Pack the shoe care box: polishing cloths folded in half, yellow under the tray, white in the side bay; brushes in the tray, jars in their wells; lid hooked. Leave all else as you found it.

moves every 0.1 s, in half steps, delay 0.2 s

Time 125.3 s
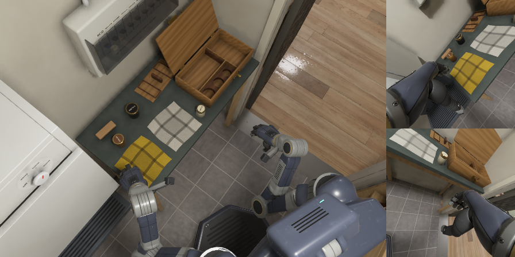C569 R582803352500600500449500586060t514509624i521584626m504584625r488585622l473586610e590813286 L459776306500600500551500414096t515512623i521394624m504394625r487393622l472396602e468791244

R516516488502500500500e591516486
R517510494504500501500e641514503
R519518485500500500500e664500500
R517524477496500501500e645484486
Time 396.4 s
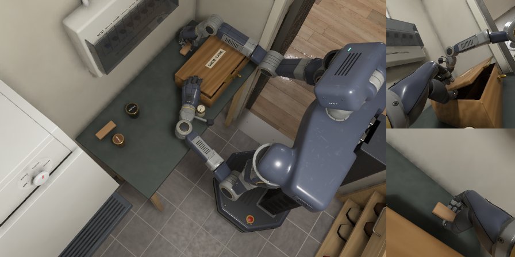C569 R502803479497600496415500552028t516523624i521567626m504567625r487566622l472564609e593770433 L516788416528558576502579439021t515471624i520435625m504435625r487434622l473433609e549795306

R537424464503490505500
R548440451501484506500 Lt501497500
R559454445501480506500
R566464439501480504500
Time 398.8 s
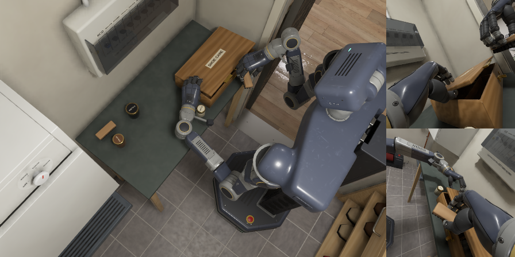C569 R565775419485598491404483476028t515523624i521567625m504566625r487566622l472563609e625794406 L516788416528558576502579439021t515472625i520435625m504435625r487434622l473433609e549795306

hold
L500494502499500494500
L497486503497500486500
L491478506493502481500
L487472507492502477500e464490503
L486468510492502473500
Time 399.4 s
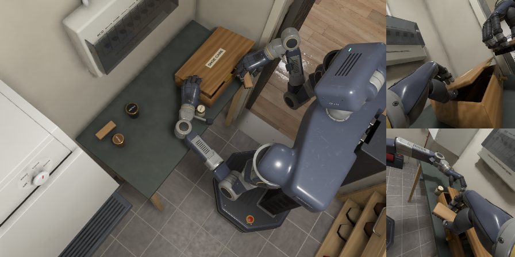C569 R565775419485598491404483476028t515523624i521567625m504566625r487566622l472563609e625794406 L515787417532557575507578438021t515471625i520435625m504435625r487434622l473433609e547794307

L482466511493500469500
L480466513493500469500t499495498
L477468516493500469500
L475470516490498467500
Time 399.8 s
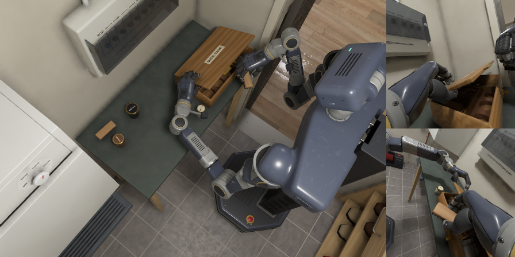C569 R565775419485598491404483476028t515523624i521567625m504566625r487566622l472563609e625794406 L512779419545553572522571433021t516471625i520435625m504435625r487434622l473433609e539792308

L473472515490496467500t499496499
Rt499522494m501494498 L473474515493496469500
L473478517493496469500t498496499
L471480517491494469500
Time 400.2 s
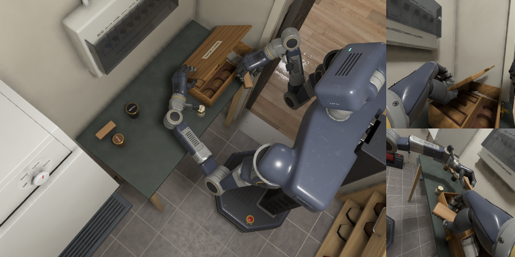C569 R565775419485598491404483476028t515523624i521567625m504566625r487566622l472563609e625794406 L508773422556546569538559429020t516471624i520435625m504435625r487434622l473433609e532788311

L470482520491494469500t498496500
L470484520491494469500
L470486520489492470500t499497500
L468490522489492470500
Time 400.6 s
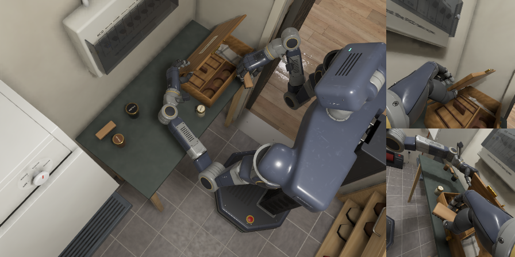C569 R565775419485598491404483476028t515523624i521567625m504567625r487566622l472563609e625794406 L502768426563538568552545427020t515471624i520435625m504435625r487434622l473433609e527786314

L470492522489492470500
L468494520489490470500e473480508
L468496520489488470500
L470498522487488470500t500498499
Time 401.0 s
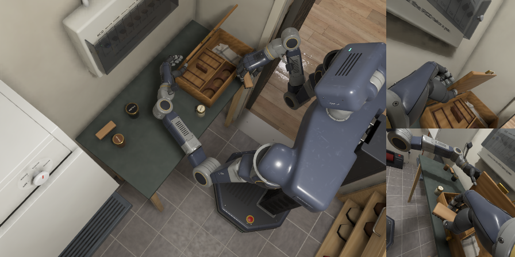C569 R565775419485598491404483476028t515523624i521567625m504567625r487566622l472563609e625794406 L495765431567527569565523428020t514470625i520435625m504435625r487434622l473433609e520781317

L470500522487490470500
L470504522487488470500
L470506522485488471500
L472508519483488473500t501501500
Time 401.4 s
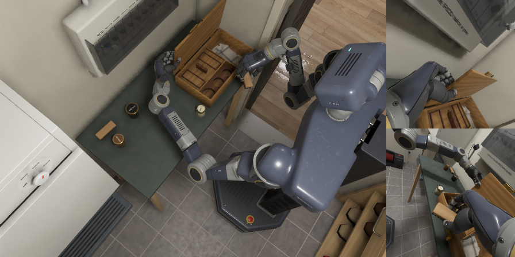C569 R565775419485598491404483476028t515523624i521567625m504567625r487566622l472563609e625794406 L487764436567518572574499432019t514469624i520435625m504435625r487434622l473433609e516776321

L472510519483488473500t501502500
L476510518486488475500
L479510515487488479500
L482510511488490482500t500501501i501501500
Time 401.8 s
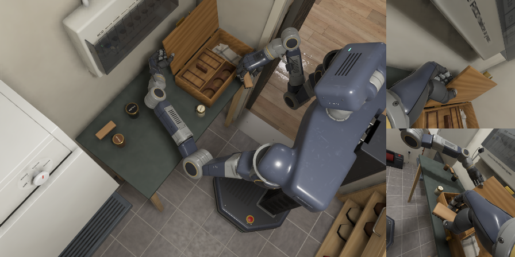C569 R565775419485598491404483476028t515523624i521567625m504567625r487566622l472563609e625794406 L481766441564514576577478439019t515470624i520435625m504435625r487434622l473433609e513772323

L485508508490492486500
L491506504494496491500
L497504503495498495500
hold
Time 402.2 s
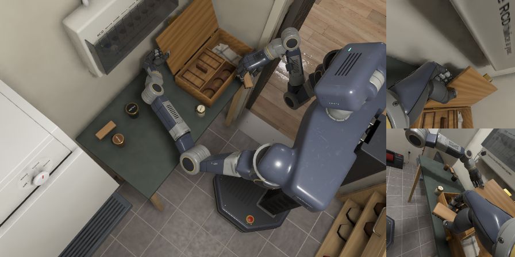C569 R565775419485598491404483476028t515523624i521567625m504567625r487566622l472563609e625794406 L477768444560512579576461448021t515471625i521435625m504435625r487434622l473433609e510768326

hold
hold
R492500502500496500500 L487500480t500508500i500492500m500492500r500492500l500492500e492498485
R479502507500492500500 L472500459t500513500i500486500m500486500r500489500l500487500e490498476
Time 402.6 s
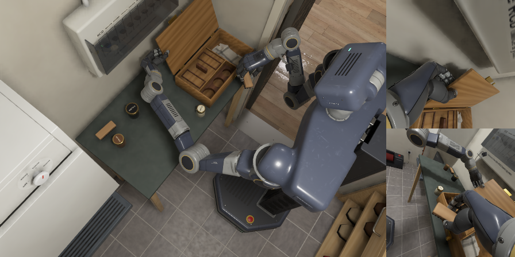C569 R565775419485598491404483476028t515523624i521567625m504567625r487566622l472563609e625794406 L476768444560513579576459449021t515471625i521435625m504435625r487434622l473433609e510768327

R467502510501488498500 L457502442496502507500r500489500
R462504511501484498500e487484542 L453502433489506515500l500494500
R458504514501484498500 L456506430484508520500
R459504516502484500500 L463514433481508525500
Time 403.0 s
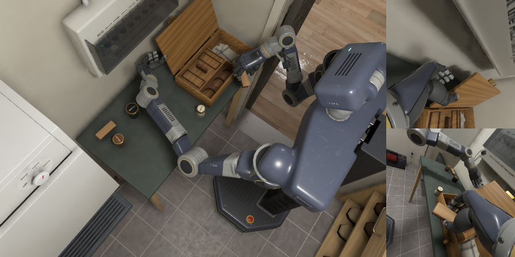C569 R561775420486599490406484471028t515523624i521567625m504567625r487566622l472563609e623793410 L471768437560515579577460450044t515482625i521423625m504423625r487424622l473421609e508767322

R458502512502484500500 L468518436481508525500
R458502512501484498500 L470520437481510525500
R458504512501484498500 L469522440480510527500
R458506512500484500500 L466520442480510527500e483478473
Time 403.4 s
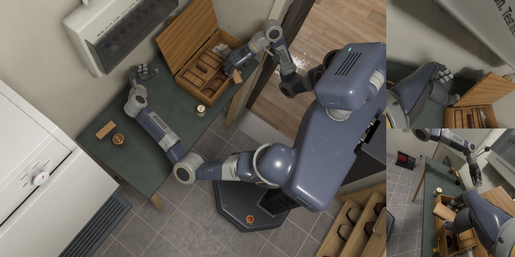C569 R551776424489599490410486459028t515523624i521567625m504567625r487566622l472563609e619789419 L462771423560535572580467450048t515484625i521421625m504421625r487421622l473419610e504764315

R460506512502484500500 L465516447481508525500e482474478
R459506510503486497500 L461514450481508525500e484476483
R457506508503486497500 L460516452479510526500
R457508508501484498500 L460516454479510526500
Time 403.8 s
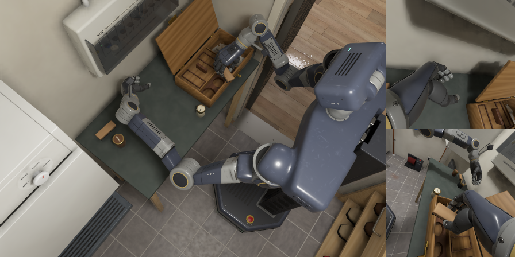C569 R541777427493599489416488447028t515523624i521567625m504567625r487566622l472563609e612783427 L453777408554558560582477448048t515484625i521421625m504421625r487421622l473419610e500759309

R457510508503484497500 L460516454479508526500
R459514508503484497500 L458516455482508527500
R458514506504484499500 L458516455482508527500
R458516506504486499500 L457518457479508526500
